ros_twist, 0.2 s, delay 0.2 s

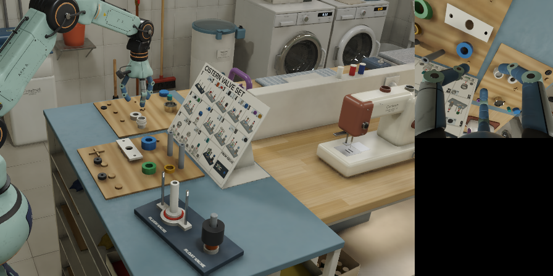R 516 256 169, 0 -1 -100, 6 100 -1, 61, tips 0 -38 146, 33 19 147, -33 19 147. Base. Camera -4 -1266 902, 41 78 -48, 90 -43 6

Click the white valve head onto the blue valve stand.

twist: {linear: {x: 0.060, y: 0.142, z: -0.087}, angular: {x: 0.00, y: 0.01, z: 0.10}}
gripper: {position: 0.061}
thumb: {thumb_x: 0.000, thumb_y: 0.000, thumb_z: 0.000}
index: {index_x: 0.000, index_y: 0.000, index_z: 0.000}
middle: {middle_x: 0.000, middle_y: 0.000, middle_z: 0.000}
cmd_vel: {linear: {x: 0.000, y: 0.000}, angular: {z: 0.00}}
